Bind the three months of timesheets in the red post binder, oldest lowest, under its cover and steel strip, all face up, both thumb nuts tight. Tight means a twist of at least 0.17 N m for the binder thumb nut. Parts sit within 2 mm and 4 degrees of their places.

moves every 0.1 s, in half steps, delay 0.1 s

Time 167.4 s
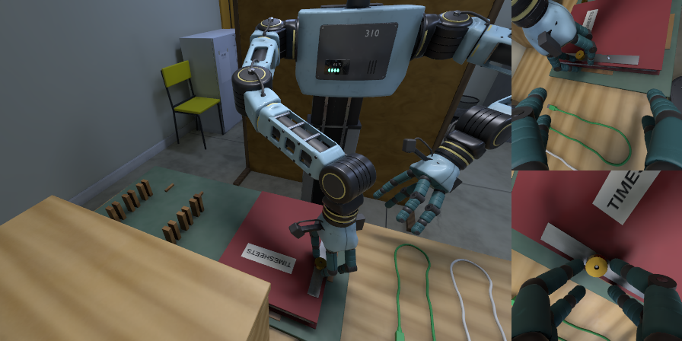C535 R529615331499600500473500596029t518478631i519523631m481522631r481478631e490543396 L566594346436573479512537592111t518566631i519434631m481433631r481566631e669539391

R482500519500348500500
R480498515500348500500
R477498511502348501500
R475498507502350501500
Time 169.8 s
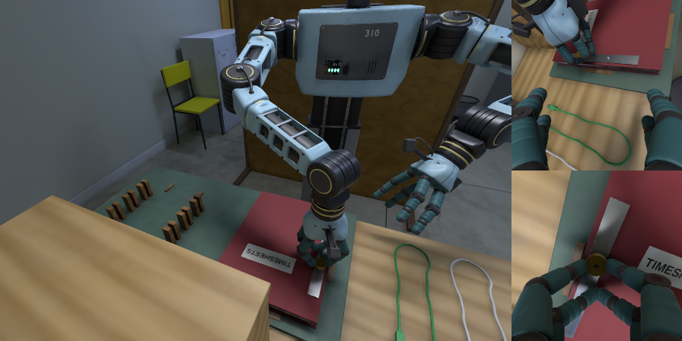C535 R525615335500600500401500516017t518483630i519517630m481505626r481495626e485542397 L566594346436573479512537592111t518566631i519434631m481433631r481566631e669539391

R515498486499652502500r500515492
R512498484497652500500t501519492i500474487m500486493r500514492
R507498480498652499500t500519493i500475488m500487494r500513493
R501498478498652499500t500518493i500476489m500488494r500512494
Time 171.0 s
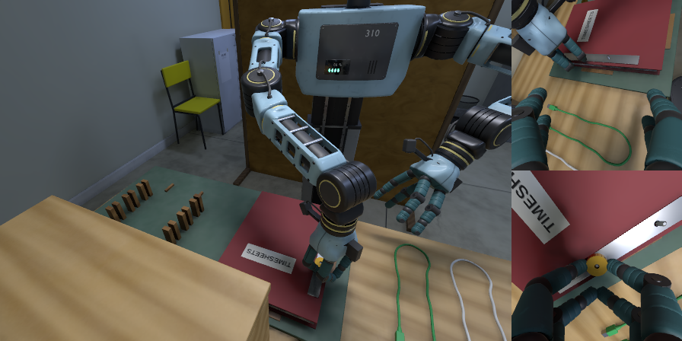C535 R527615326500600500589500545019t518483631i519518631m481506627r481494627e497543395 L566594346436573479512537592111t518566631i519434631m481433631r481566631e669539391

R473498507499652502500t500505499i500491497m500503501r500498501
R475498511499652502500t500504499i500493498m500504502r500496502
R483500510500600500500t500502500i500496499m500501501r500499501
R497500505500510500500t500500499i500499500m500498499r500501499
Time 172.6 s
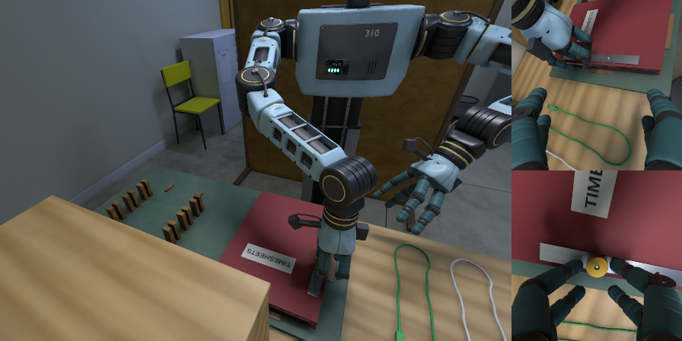C535 R529615330499600500509500600030t518477631i519523631m481522631r481478631e493543395 L566594346436573479512537592111t518566631i519434631m481433631r481566631e669539391

R487498525502346501500
R484500523500346500500
R480500518500346500500
R477500515500346500500
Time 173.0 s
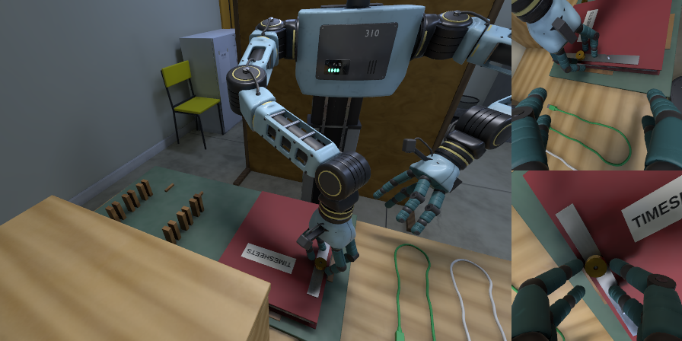C535 R527615333499600500430500572030t518477631i519523631m481523631r481477631e487542397 L566594346436573479512537592111t518566631i519434631m481433631r481566631e669539391

R476498510502346501500
R475498504502346501500
R475498497502346501500
R476498493500344500500
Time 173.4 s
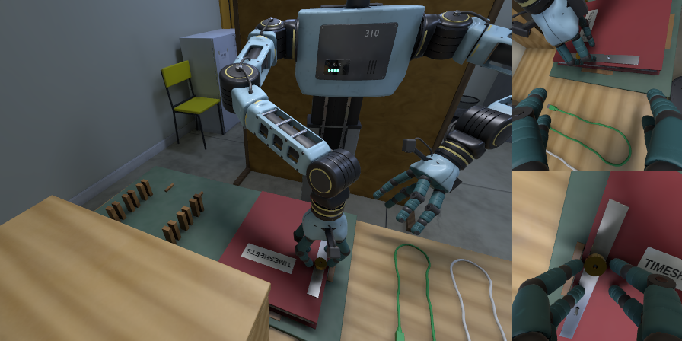C535 R524615335499600500400499494030t518477631i519523631m481523631r481477631e484541398 L565594346436573479512537592111t518566631i519434631m481433631r481566631e669539391

R478498489501344498500
R482498484501344498500
R487500481500346500500
R492500480500346500500
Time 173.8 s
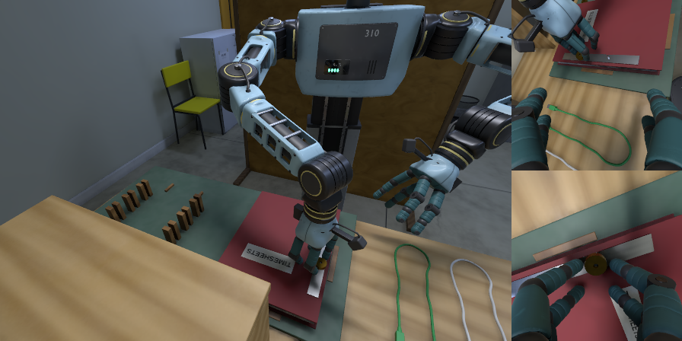C535 R520615333500600500440500420030t518477631i519523631m481523631r481477631e483540397 L565594346436573479512537592111t518566631i519434631m481433631r481566631e669539391

R497498483500372500500
R497498490500416500500
hold
hold
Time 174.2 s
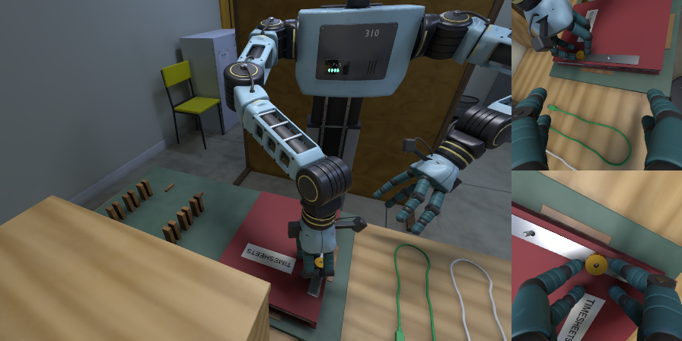C535 R520615330500600500508500400030t518477631i519523631m481523631r481477631e487540396 L566594346436573479512537592111t518566631i519434631m481433631r481566631e669539391

hold
hold
hold
R499500512500550500500t500505500i500495500m500496500r500504500
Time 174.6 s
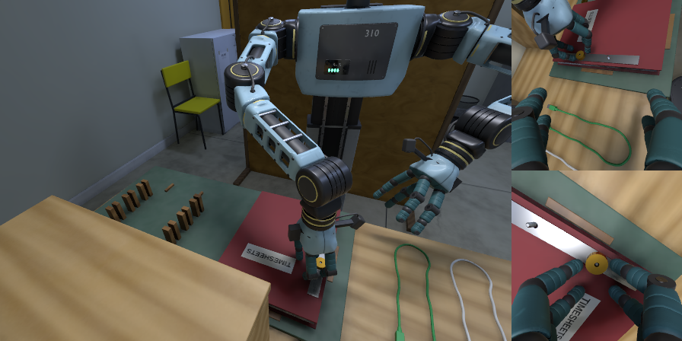C535 R519615329500600500515500401030t518477631i519523631m481523631r481477631e487540396 L565594346436573479512537592111t518566631i519434631m481433631r481566631e669539391

R500500520500600500500
R504500525500638500500t500505500r500504500
R509500526500652500500t500505499i500492498m500493498r500508498
R513500524500658500500t500516493i500476489m500477490r500524490
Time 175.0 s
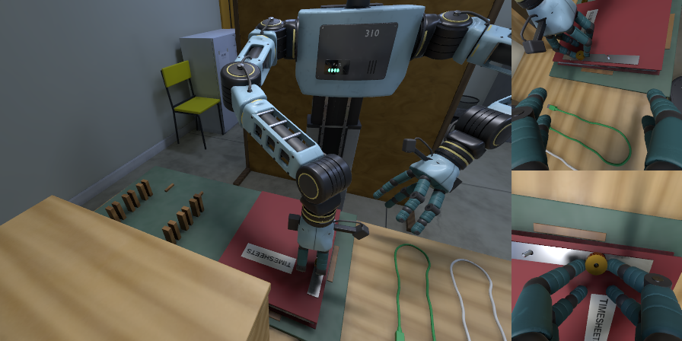C535 R520615332500600500464500407022t518481631i519519631m481519631r481481631e485540397 L565594346436573479512537592111t518566631i519434631m481433631r481566631e669539391

R518500520500658500500t500524488i500464479m500466481r500534480
R521498515500660500500t500519492i500472486m500479489r500521489
R523498509500660500500t500512496i500482492m500495498r500505498
R522498504500660500500t501506498i500489496m500502501r500497501
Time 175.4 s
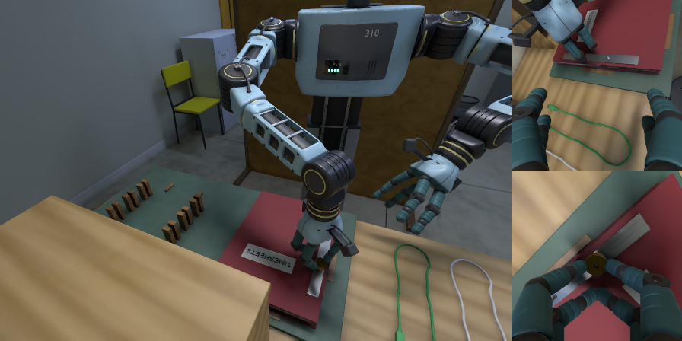C535 R523615335500600500405500468018t518483630i519517630m481505626r481495626e483541398 L566594346436573479512537592111t518566631i519434631m481433631r481566631e669539391

R521498498499660502500t501504499i500493498m500506503r500494503
R520498492499660502500i500494498
R519498487497660500500t500508498i500491497m500501501r500499501
R514498483498660499500t500509497i500489496m500498499r500502499
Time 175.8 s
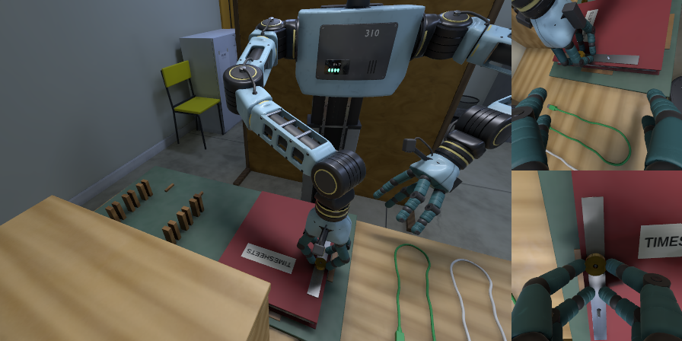C535 R527615334499600500416499554020t518481631i519517631m481510628r481490628e486542397 L566594346436573479512537592111t518566631i519434631m481433631r481566631e669539391

R510498480498660499500t500510497i500487496m500495498r500505498
R504498478500662500500i500488496m500497499r500503499
R499498477499662502500t501508498i500489496m500499500r500501500
R494498478499660502500t501507498i500490497m500502501r500498501
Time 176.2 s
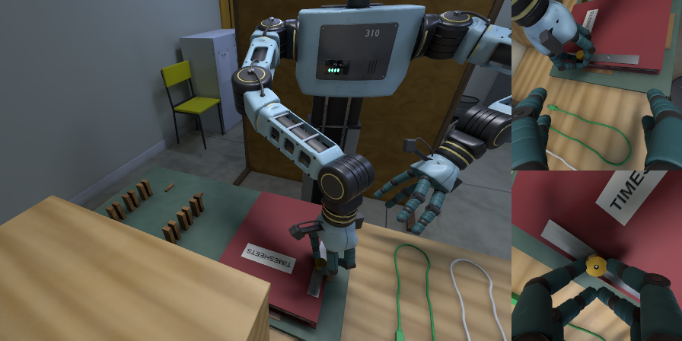C535 R529615331500600500489500599019t518482631i519518631m481507627r481493627e491543396 L566594346436573479512537592111t518566631i519434631m481433631r481566631e669539391

R488498479499660502500t501505499i500492498m500504502r500496502
R481498482499660502500t500504499i500494498m500505502r500495502
R479498485499652502500t500503500i500495499m500506502r500495502
R484500491498612499500t500502499r500495501
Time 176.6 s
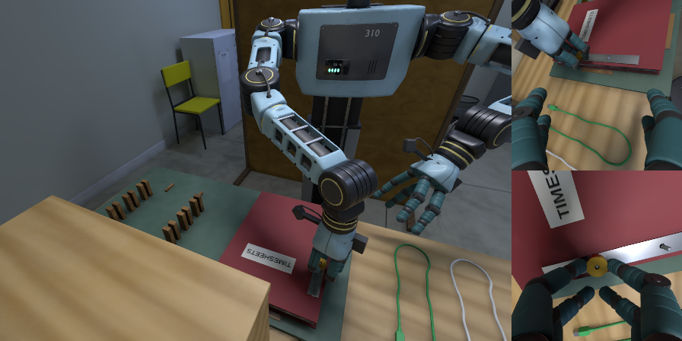C535 R527615327499600501570500571021t518482631i519519631m481511629r481489629e496543395 L566594346436573479512537592111t518566631i519434631m481433631r481566631e669539391

Rt500501500i500495499m500504501r500496501
R496500499m500503501r500497501
hold
Rt500502499i500493498m500499500r500501500
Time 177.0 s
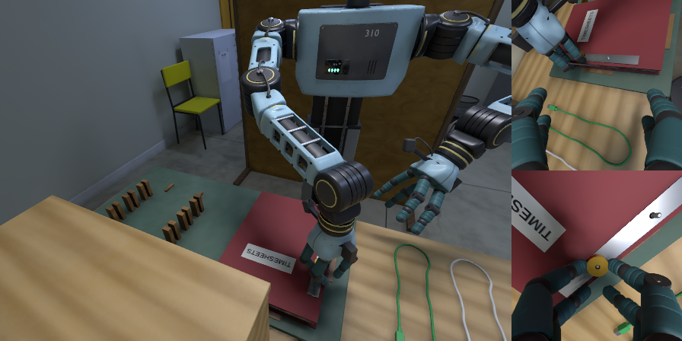C535 R526615326500600500591500541021t518482631i519520632m481515630r481485630e497543395 L566594346436573479512537592111t518566631i519434631m481433631r481566631e669539391

Ri500494498m500499500r500501500
Rt500508497i500483494m500490496r500510496
R499500502t500518493i500469485m500476488r500524488
Rt500527486i500458473m500466477r500535477
Rt500528485i500457470m500472479r500528479
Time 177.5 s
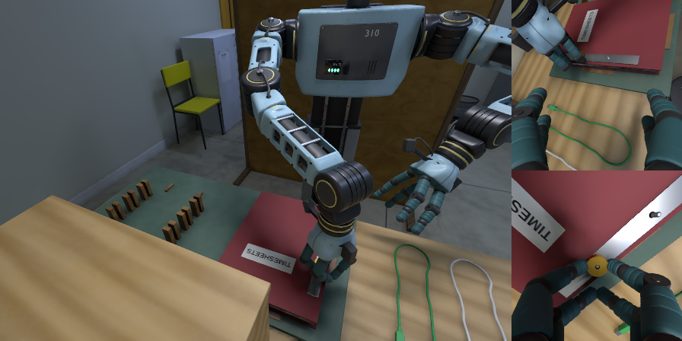C535 R526615326500600500592500540018t518484630i519518631m481505626r481495627e497543395 L566594346436573479512537592111t518566631i519434631m481433631r481566631e669539391

R497498500499516502500t501528485i500456470m500472480r500528480
R493498500499542502500
R490498500499564502500
R487498501500578500500t500528485
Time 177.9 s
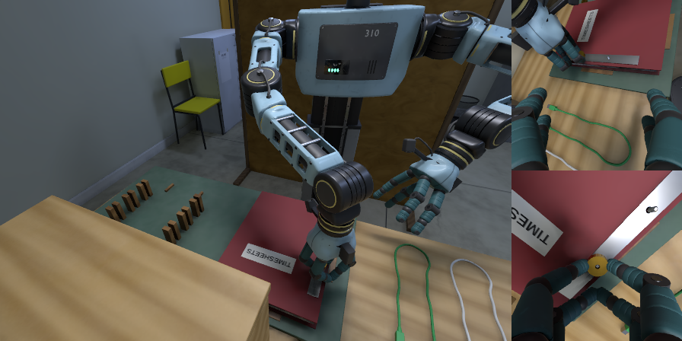C535 R526615326500600500596500529017t519484630i519518631m481505626r481495627e497543395 L566594346436573479512537592111t518566631i519434631m481433631r481566631e669539391

R486498502500584500500
R485498504500588500500
R488498503500574500500
R490498503500548500500
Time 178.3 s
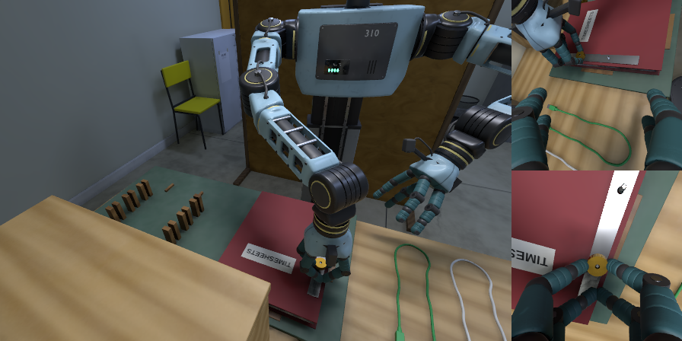C535 R523615326500600500599500483017t519484630i519518631m481505626r481495627e496544395 L565594346436573479512537592111t518566631i519434631m481433631r481566631e669539391

hold
hold
hold
hold
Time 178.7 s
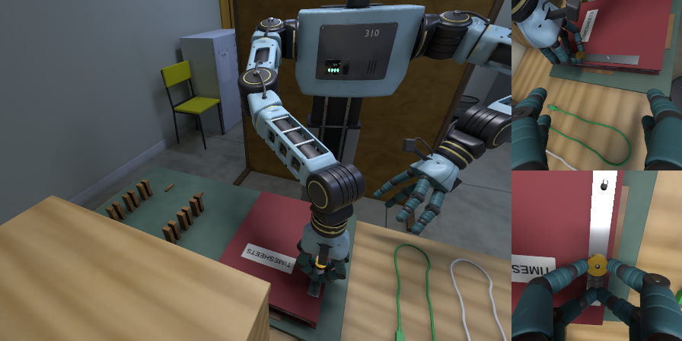C535 R523615326500600500595500468017t519484630i519518631m481505626r481495627e495544395 L566594346436573479512537592111t518566631i519434631m481433631r481566631e669539391

R495498504500522500500
R492498504500542500500
R492498504499540502500
R495498504499526502500
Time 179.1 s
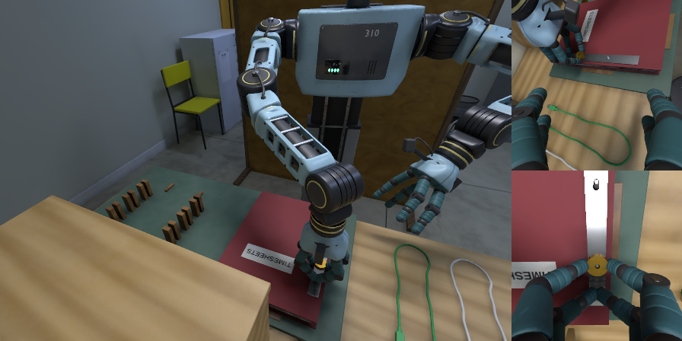C535 R522615326500600500590500456017t519484630i519518631m481505626r481495627e494544395 L566594346436573479512537592111t518566631i519434631m481433631r481566631e669539391

hold
hold
hold
hold
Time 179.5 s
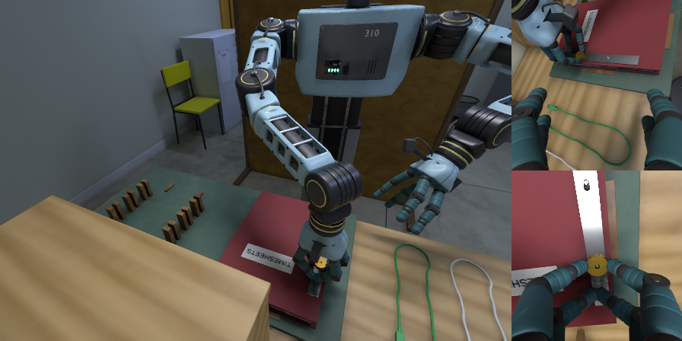C535 R522615326499600500586501450017t519484630i519518631m481505626r481495627e494544396 L566594346436573479512537592111t518566631i519434631m481433631r481566631e669539391

R495498504498524499500
R491498506498542499500
R491498506500542500500i500456469r500528479
hold
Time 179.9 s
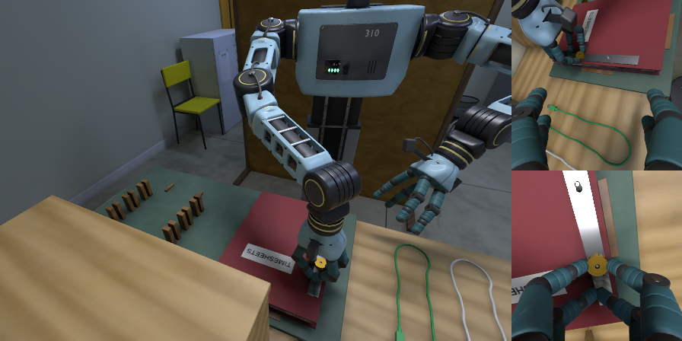C535 R521615326500600500579500439017t519484630i519518631m481505626r481495627e492544396 L566594346436573479512537592111t518566631i519434631m481433631r481566631e669539391

hold
R498498503500504500500
hold
hold
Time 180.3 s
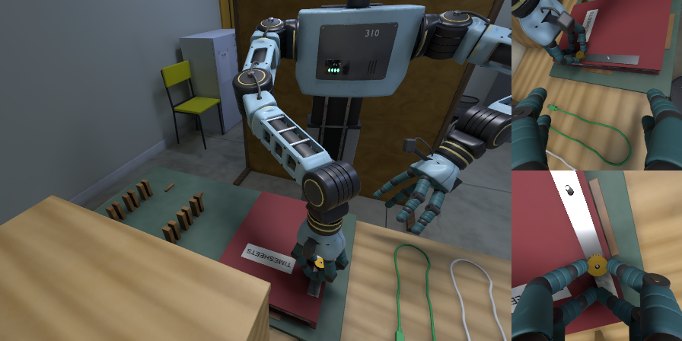C535 R521615327500600500574500433017t519484630i519518631m481505626r481495627e492544396 L566594346436573479512537592111t518566631i519434631m481433631r481566631e669539391

R497498500
hold
hold
hold
Rt500515494i500475488m500485491r500515491
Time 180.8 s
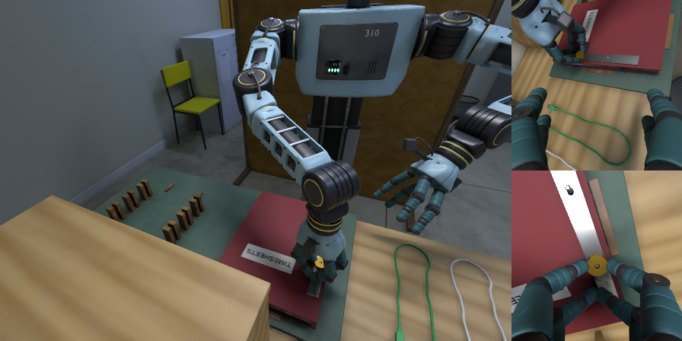C535 R521615327500600500574500433018t519484630i519518631m481505627r481495627e492544396 L566594346436573479512537592111t518566631i519434631m481433631r481566631e669539391

Rt499500500i500501500m500501500r500501500
Rt500498500i500502500m500502500r500498500
Rt500496500i500504500m500504500r500496500
Rt500495500i500504500m500508501r500491501
Rt500494501i500504500m500511503r500488503
Rt500498500i500501500m500511503r500489503
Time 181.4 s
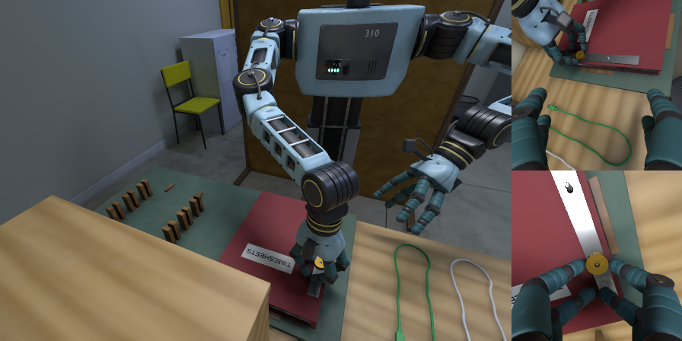C535 R521615326500600500574500433028t518479631i519522631m481511627r481489628e492544396 L565594346436573479512537592111t518566631i519434631m481433631r481566631e669539391

Rm500508503r500492503
R503498502500474500500t500501500m500506502r500495502
R508498499500428500500
R517498497500384500500r500498500
